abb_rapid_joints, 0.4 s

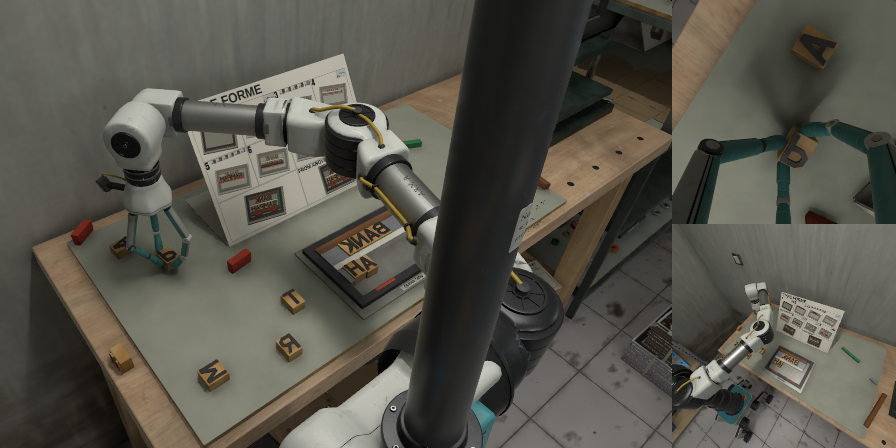R joints 96 20 -95 62 -86 88 -54, 655 -46 48, 0 1 -100, 10 -99 -1, 26, tips 0 -4 199, 26 13 199, -23 12 199. Torso joints 327. Base. Camera -116 242 854, 53 -52 -67, -66 -75 5
MoveAbsJ [96.1,20.4,-94.9,62.2,-85.6,87.7,-54.3], vmax, fine, tool0;
g_MoveTo 26.1;
Set_thumb [0.0,-3.6,198.6];
Set_index [25.8,13.4,199.3];
Set_middle [-22.7,12.2,199.2];
Set_torso [327.3];
Set_base [0.0,0.0,0.0];

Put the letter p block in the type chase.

MoveAbsJ [98.8,23.3,-94.1,66.3,-83.9,91.0,-41.2], vmax, fine, tool0;
g_MoveTo 11.1;
Set_thumb [0.0,-1.4,197.9];
Set_index [15.7,11.4,197.2];
Set_middle [-12.7,9.6,197.0];
Set_base [0.0,-0.1,0.0];
